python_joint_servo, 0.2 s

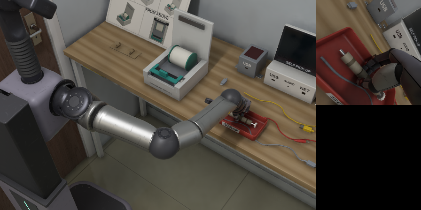R joints 118 95 55 83 -90 -46 -7, 454 -533 18, -1 -6 -100, 100 -10 0, 13, tips 12 25 105, 19 50 105, 5 51 105, -8 36 47. Torso joints 725. Base. Camera -464 -795 1095, 56 38 -74, 51 -86 -5
arm.servo_j([2.055, 1.652, 0.965, 1.442, -1.575, -0.797, -0.128])
arm.gripper.move(0.013)
arm.move_thumb(0.012, 0.025, 0.105)
arm.move_index(0.019, 0.050, 0.105)
arm.move_middle(0.005, 0.051, 0.105)
arm.move_ring(-0.008, 0.036, 0.047)
torso.move(0.725)
base.move(0.000, 0.000, 0.000)

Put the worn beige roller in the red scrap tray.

arm.servo_j([2.057, 1.651, 0.967, 1.442, -1.575, -0.801, -0.128])
arm.gripper.move(0.017)
arm.move_thumb(0.012, 0.022, 0.105)
arm.move_index(0.019, 0.054, 0.105)
arm.move_middle(0.005, 0.053, 0.105)
